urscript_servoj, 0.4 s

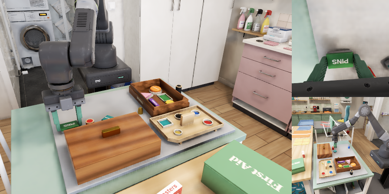R joints 20 54 67 0 59 -22, 606 -268 34, 0 0 -100, -4 100 0, 54. Torso joints 455. Base. Camera 1202 -292 435, -79 39 -48, 43 90 2
servoj([0.3494, 0.9483, 1.1642, 0.0009, 1.0277, -0.3912])
rq_move(129)
set_torso([0.455])
set_base([0.000, 0.000, 0.0000])

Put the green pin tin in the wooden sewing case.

servoj([0.3499, 0.9374, 1.1587, 0.0012, 1.0442, -0.3919])
rq_move(148)
set_base([0.000, 0.000, -0.0002])
